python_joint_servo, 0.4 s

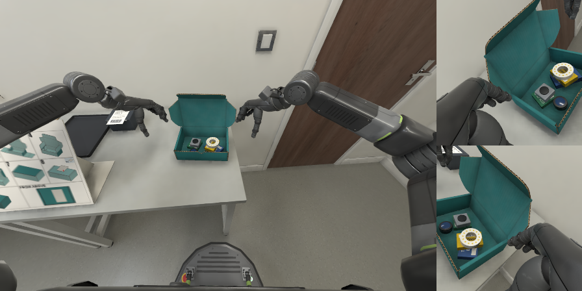R joints 85 45 -75 100 83 -60 31, 517 -100 1018, -13 24 -96, 87 49 1, 85, tips 16 -3 125, 20 96 127, 4 99 125, -12 99 121, -28 99 105. L joints 94 62 -87 98 99 -55 8, 515 243 1020, -9 -21 -97, -87 49 -2, 83, tips 15 1 125, 21 -94 128, 4 -100 125, -12 -100 122, -28 -100 104. Torso joints 294. Base. Camera 91 2 1383, 67 1 -75, 1 -100 0
right.servo_j([1.480, 0.784, -1.307, 1.743, 1.444, -1.053, 0.536])
right.gripper.move(0.085)
right.move_thumb(0.016, -0.003, 0.125)
right.move_index(0.020, 0.096, 0.127)
right.move_middle(0.004, 0.099, 0.125)
right.move_ring(-0.012, 0.099, 0.121)
right.move_little(-0.028, 0.099, 0.105)
left.servo_j([1.641, 1.091, -1.514, 1.705, 1.733, -0.963, 0.146])
left.gripper.move(0.083)
left.move_thumb(0.015, 0.001, 0.125)
left.move_index(0.021, -0.094, 0.128)
left.move_middle(0.004, -0.100, 0.125)
left.move_ring(-0.012, -0.100, 0.122)
left.move_little(-0.028, -0.100, 0.104)
torso.move(0.294)
base.move(0.000, 0.000, 0.000)

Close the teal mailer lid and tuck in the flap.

right.servo_j([1.502, 0.707, -1.244, 1.480, 1.617, -1.105, 0.300])
right.gripper.move(0.070)
right.move_thumb(0.015, 0.008, 0.125)
right.move_index(0.021, 0.093, 0.126)
right.move_middle(0.004, 0.091, 0.125)
right.move_ring(-0.012, 0.090, 0.122)
right.move_little(-0.027, 0.092, 0.108)
left.servo_j([1.653, 0.939, -1.472, 1.343, 1.946, -1.086, -0.111])
left.gripper.move(0.071)
left.move_thumb(0.015, -0.004, 0.124)
left.move_index(0.021, -0.092, 0.126)
left.move_middle(0.004, -0.086, 0.125)
left.move_ring(-0.012, -0.091, 0.122)
left.move_little(-0.028, -0.090, 0.109)
torso.move(0.292)
